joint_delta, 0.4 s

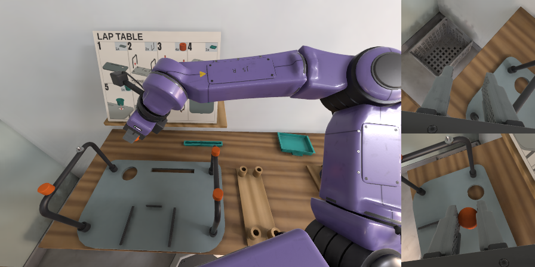R joints 132 28 76 110 100 54 5, 444 84 326, 30 57 -76, 89 -46 0, 25. L joints 131 99 86 127 43 119 0, 420 432 323, 55 15 -82, 26 -97 0, 40. Torso joints 705. Base. Head -16 47. Camera 127 -22 621, 66 -19 -73, -28 -96 0

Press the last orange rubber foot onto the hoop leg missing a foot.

R403262530242516491419476 L500500500500501499500500 B500500500
